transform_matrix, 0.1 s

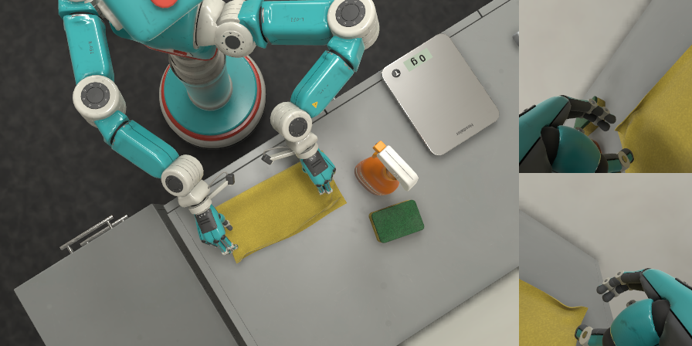R 449 227 62, 25 49 -84, 81 37 45, 32, tips 10 10 82, 16 52 82, 4 52 83, -7 27 43, -14 26 39. L 305 369 55, 18 21 -96, -64 -72 -28, 26, tips 10 -13 82, 16 -48 83, 5 -49 83, -6 -27 43, -14 -26 39. Camera 387 272 1008, -8 -2 -100, -22 97 0
right matrix: -0.529 0.813 0.245 0.449 0.792 0.368 0.488 0.227 0.306 0.452 -0.838 0.062; gripper: 0.032; thumb: 0.010 0.010 0.082; index: 0.016 0.052 0.082; middle: 0.004 0.052 0.083; ring: -0.007 0.027 0.043; little: -0.014 0.026 0.039
left matrix: 0.748 -0.637 0.185 0.305 -0.663 -0.720 0.206 0.369 0.002 -0.276 -0.961 0.055; gripper: 0.026; thumb: 0.010 -0.013 0.082; index: 0.016 -0.048 0.083; middle: 0.005 -0.049 0.083; ring: -0.006 -0.027 0.043; little: -0.014 -0.026 0.039

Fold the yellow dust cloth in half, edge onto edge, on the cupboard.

right matrix: -0.529 0.813 0.245 0.450 0.792 0.368 0.487 0.227 0.306 0.452 -0.838 0.062; index: 0.016 0.051 0.082
left matrix: 0.782 -0.611 0.119 0.313 -0.623 -0.768 0.148 0.388 0.001 -0.190 -0.982 0.049; gripper: 0.019; thumb: 0.010 -0.017 0.082; index: 0.016 -0.044 0.083; middle: 0.005 -0.045 0.083; little: -0.013 -0.025 0.039
